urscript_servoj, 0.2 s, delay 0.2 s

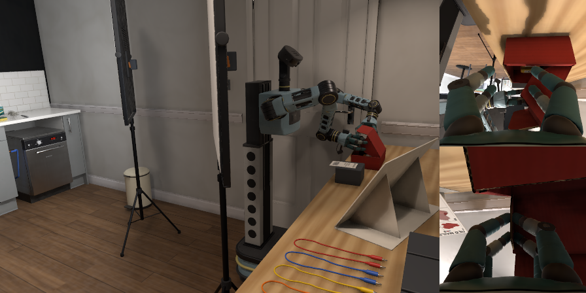R joints 112 -9 -134 116 35 -100 62, 490 -16 941, 97 -13 -20, 15 99 7, 0, tips 19 -8 130, 19 4 130, -19 6 128, -19 -7 130. L joints 90 66 -100 95 -45 69 10, 460 203 928, -11 -70 -70, 99 -12 -4, 57, tips 18 37 131, 19 -36 131, -19 -37 131, -19 37 131. Torso joints 650. Base. Camera 710 -1805 1392, -50 83 -25, 86 51 -4
servoj([1.9585, -0.1507, -2.3409, 2.0240, 0.6177, -1.7412, 1.0775]) # right
rq_move(255) # right
set_thumb([0.019, -0.008, 0.130]) # right
set_index([0.019, 0.004, 0.130]) # right
set_middle([-0.019, 0.006, 0.128]) # right
set_ring([-0.019, -0.007, 0.130]) # right
servoj([1.5785, 1.1550, -1.7435, 1.6560, -0.7871, 1.2110, 0.1721]) # left
rq_move(125) # left
set_thumb([0.018, 0.037, 0.131]) # left
set_index([0.019, -0.036, 0.131]) # left
set_middle([-0.019, -0.037, 0.131]) # left
set_ring([-0.019, 0.037, 0.131]) # left
set_torso([0.650])
set_base([0.000, 0.000, 0.0000])

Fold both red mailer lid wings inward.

servoj([1.8697, -0.2243, -2.4111, 1.9721, 0.5382, -1.8739, 1.1517]) # right
set_thumb([0.018, 0.017, 0.115]) # right
set_index([0.020, -0.031, 0.102]) # right
set_middle([-0.018, -0.026, 0.104]) # right
set_ring([-0.018, 0.024, 0.108]) # right
servoj([1.5599, 1.1702, -1.7513, 1.6792, -0.7956, 1.1890, 0.1604]) # left
rq_move(124) # left
set_index([0.019, -0.037, 0.131]) # left
set_ring([-0.019, 0.037, 0.130]) # left
